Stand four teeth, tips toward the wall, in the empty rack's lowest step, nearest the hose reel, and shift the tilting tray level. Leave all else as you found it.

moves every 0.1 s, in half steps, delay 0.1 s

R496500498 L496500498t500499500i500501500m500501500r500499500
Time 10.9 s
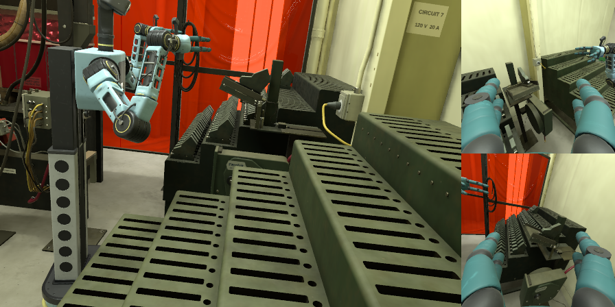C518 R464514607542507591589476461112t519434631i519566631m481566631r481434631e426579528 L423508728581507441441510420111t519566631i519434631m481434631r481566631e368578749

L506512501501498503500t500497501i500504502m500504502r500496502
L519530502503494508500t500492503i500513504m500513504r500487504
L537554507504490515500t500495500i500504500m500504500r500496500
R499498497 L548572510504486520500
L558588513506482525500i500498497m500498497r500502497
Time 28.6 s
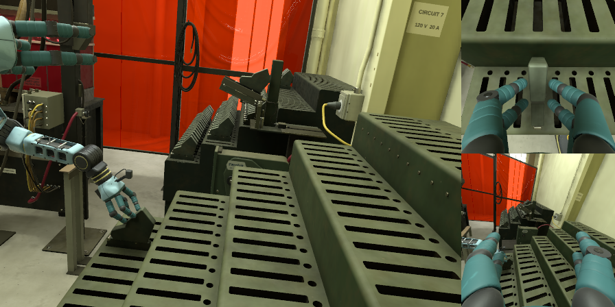C518 R433514384542507590589476460112t519434631i519566631m481566631r481434631e395579306 L431642502561579497494500400032t518524630i519475631m481476631r481524631e321589519

L474446572502502505500i500499500m500499500e482432542
L487468605501502507500t501501501e492434540
L492488618m500499500e496446531
L491500614e498462519
L491502596
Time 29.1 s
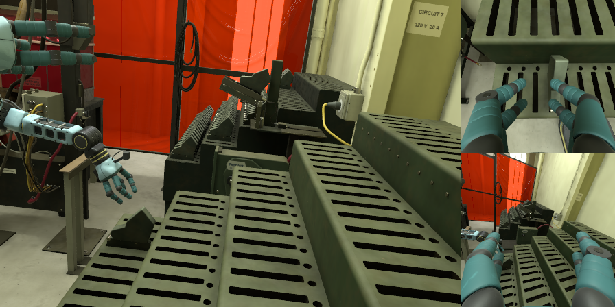C518 R433514385542507590589476460112t519434631i519566631m481566631r481434631e395579306 L426634522559581496493500400035t519526631i519474631m481474631r481526631e318577526

L493502570
L492502547501498503500
L496500527
hold
hold
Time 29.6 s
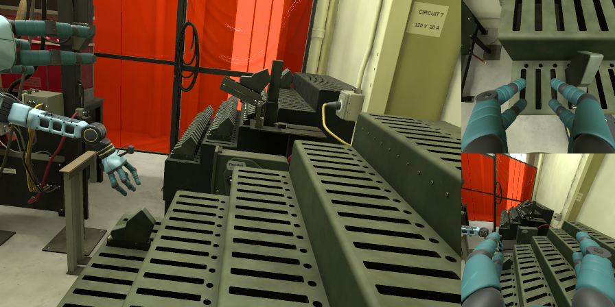C518 R433514385542507590589476460112t519434631i519566631m481566631r481434631e395579306 L425635533558582496494500400035t519526631i519474631m481474631r481526631e319575527

hold
hold
B500501500
B501504500
B502509500
B503515500
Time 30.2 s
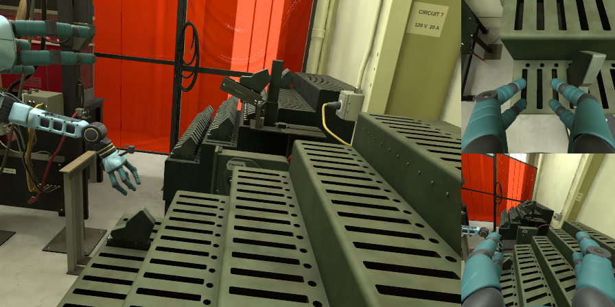C518 R433514385542507590589476460112t519434631i519566631m481566631r481434631e395579307 L425634533558582497494500400035t519526631i519474631m481474631r481526631e319575528

B504520500
B506525501
B507530501
B507535501
B508539500
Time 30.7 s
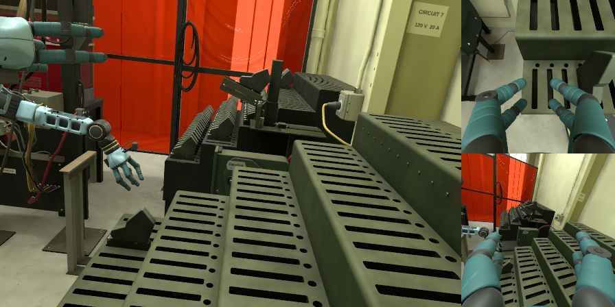C518 R434514398542507590589476460112t519434631i519566631m481566631r481434631e396579321 L426635546558582497494500400035t519526631i519474631m481474631r481526631e320575542

B509543500
B510547501
B511551501
B512555501
B513559501
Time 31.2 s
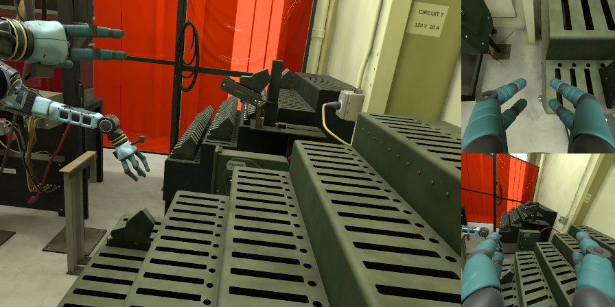C518 R436514422542507590589476461112t519434631i519566631m481566631r481434631e398579347 L427635570558582497494500400035t519526631i519474631m481474631r481526631e321575567

B513562501
B514564501
B514566501
B515568501
B515570501
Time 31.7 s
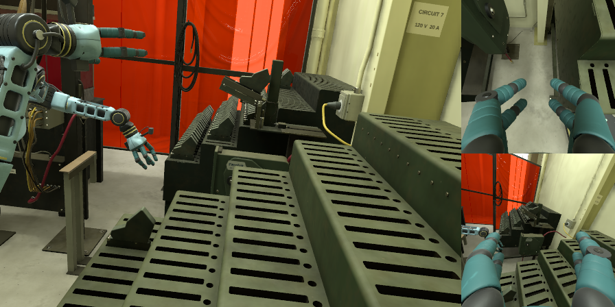C518 R438514456542507591589476461112t519434631i519566631m481566631r481434631e400579381 L428635604558582497495500400035t519526631i519474631m481474631r481526631e322575601

B515572501
B515573501
B516573501
B516573502
L499498497 B515573502
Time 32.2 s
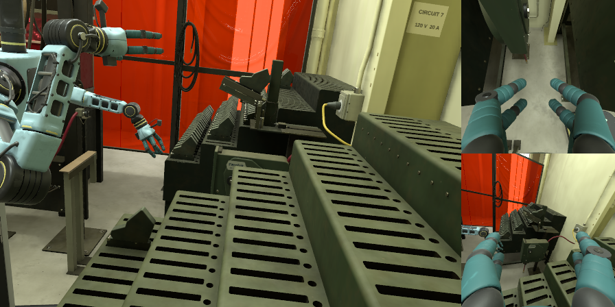C518 R439514495541507591589476461112t519434631i519566631m481566631r481434631e403579419 L430635643558582497495500400035t519526631i519474631m481474631r481526631e324575639

B515573501
B516572501
B515570501
B515569501
B514567501
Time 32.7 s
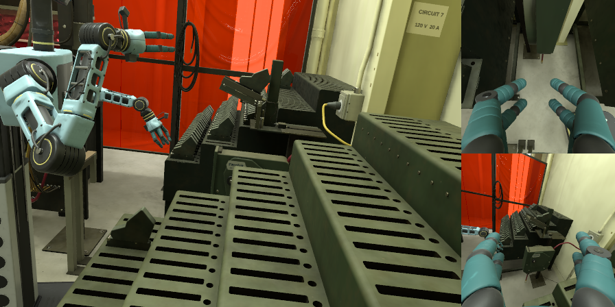C518 R442514533541507591589476462112t519434631i519566631m481566631r481434631e405579457 L431635681558582498496500400035t519526631i519474631m481474631r481526631e325575677

B514565501
B513562501
B513559501
B512556501
B511552501
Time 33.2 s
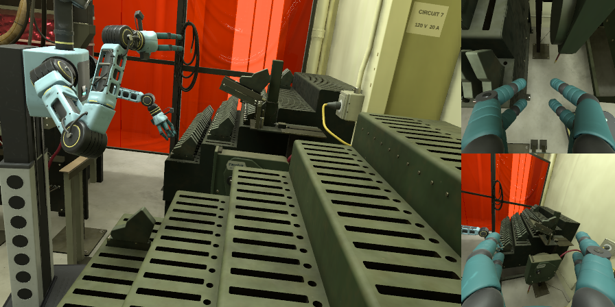C518 R443514569541507591589476462112t519434631i519566631m481566631r481434631e406579489 L432635717558582498496500400035t519526631i519474631m481474631r481526631e326575709

B510548501
B510544501
B509540500
B508536500
B506531500
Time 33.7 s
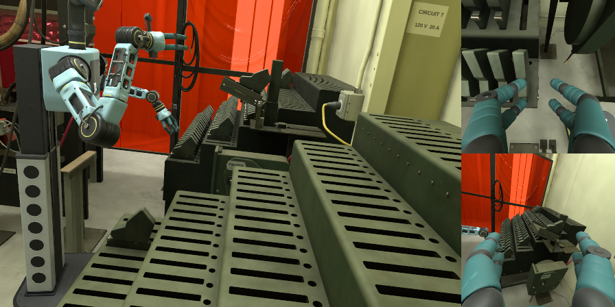C518 R444514590540507591589476462112t519434631i519566631m481566631r481434631e408579512 L433635738558582498496500400035t519526631i519474631m481474631r481526631e327575731

B505526501
B504521501
B504516500
B503511500
hold
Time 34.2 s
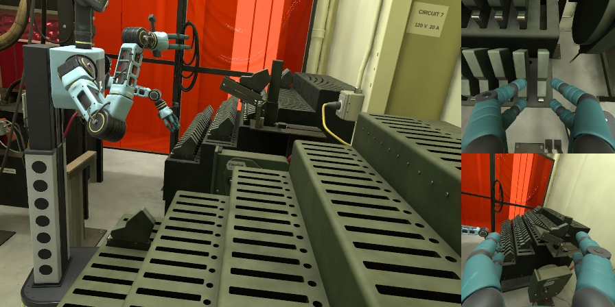C518 R444514602540507591589476462112t519434631i519566631m481566631r481434631e408579523 L433635750558582498496500400035t519526631i519474631m481474631r481526631e327575742

hold
hold
hold
hold
hold
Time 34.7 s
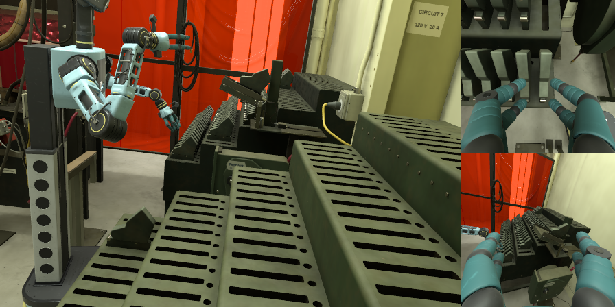C518 R444514602540507591590476462112t519434631i519566631m481566631r481434631e408579523 L433634750558582498496500400035t519526631i519474631m481474631r481526631e327575742

L509510495
L522522486
L537536478
L546546474500502500500
L550550475
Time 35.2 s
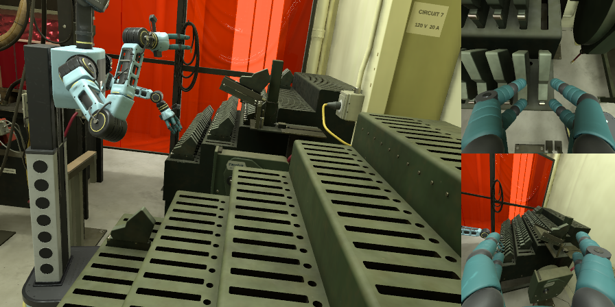C518 R444514603540507591590476462112t519434631i519566631m481566631r481434631e408579523 L437639748557582498496500400035t519526631i519474631m481474631r481526631e333578742

L549552477
L544550483
L537548489
L528540493
L520530496500500500500t500494500i500505500m500505500r500495500
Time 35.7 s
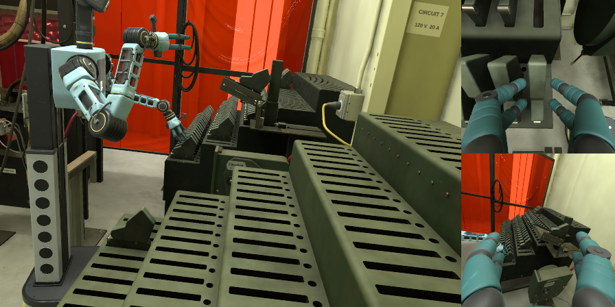C518 R445514603540507591590476462112t519434631i519566631m481566631r481434631e408579523 L447650745557582497495500400035t519526631i519474631m481474631r481526631e342588737

L512518497
Lt500494500i500505500m500505500
Lt500494500i500500499m500501500r500496500
Lt500494500i500499500m500499500r500496500
Lt500499500r500496501
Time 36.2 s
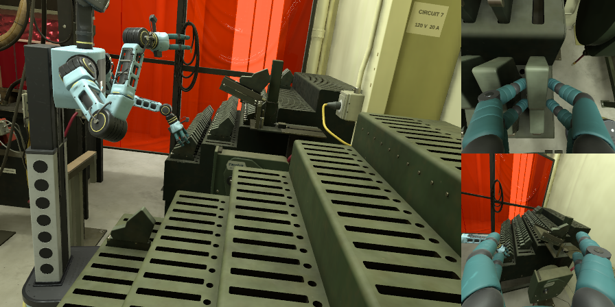C518 R444514603540507591590476462112t519434631i519566631m481566631r481434631e408579523 L449654745557582497495500400025t519518632i519477631m481477631r481520631e345589736

Lr500496500
Lm500501500r500495500
Lt500492497i500510497m500510497r500491497
Lt500480491i500527489m500527489r500474487
L500494500t500471484i500541477m500541477r500461474
L498484499t500470483i500544473m500544473r500458470
